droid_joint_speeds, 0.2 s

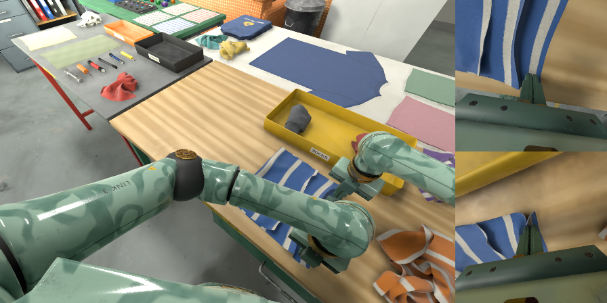R joints 56 50 -71 100 95 -100 114, 440 -271 865, 0 0 -100, -59 -81 0, 2. L joints 63 -16 -98 83 93 -108 106, 259 -160 864, 0 0 -100, -51 -86 0, 1. Torso joints 375. Base. Head 10 52. Camera 127 12 1405, 61 11 -79, 17 -99 0

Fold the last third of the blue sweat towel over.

[0.10, 0.00, 0.00, 0.06, 0.12, -0.12, 0.10, 0.95, 0.11, 0.04, 0.04, 0.14, 0.14, -0.09, 0.11, 0.95, 0.001, 0.000, 0.000, 0.00, 0.00, 0.00]
